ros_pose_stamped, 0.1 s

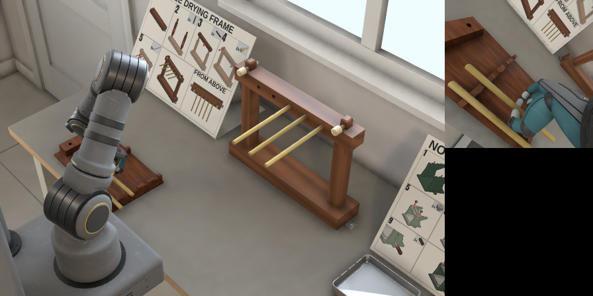R 282 264 38, -34 1 -94, 94 -9 -34, 2, tips 15 27 91, 16 45 92, 6 37 54. Base. Camera -356 -891 1280, 49 56 -67, 74 -67 -2
pose: {position: {x: 0.2824, y: 0.2641, z: 0.0384}, orientation: {x: -0.729, y: -0.662, z: 0.124, w: 0.121}}
gripper: {position: 0.0018}
thumb: {thumb_x: 0.0145, thumb_y: 0.0266, thumb_z: 0.0906}
index: {index_x: 0.0161, index_y: 0.0446, index_z: 0.0920}
middle: {middle_x: 0.0057, middle_y: 0.0373, middle_z: 0.0538}
base: {forward: 0.0000, left: 0.0000, turn_left: 0.000}

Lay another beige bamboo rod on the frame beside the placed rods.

pose: {position: {x: 0.2824, y: 0.2635, z: 0.0469}, orientation: {x: -0.732, y: -0.659, z: 0.123, w: 0.121}}
gripper: {position: 0.0000}
thumb: {thumb_x: 0.0149, thumb_y: 0.0307, thumb_z: 0.0891}
index: {index_x: 0.0162, index_y: 0.0408, index_z: 0.0896}
middle: {middle_x: 0.0057, middle_y: 0.0373, middle_z: 0.0536}
base: {forward: 0.0000, left: -0.0001, turn_left: 0.000}
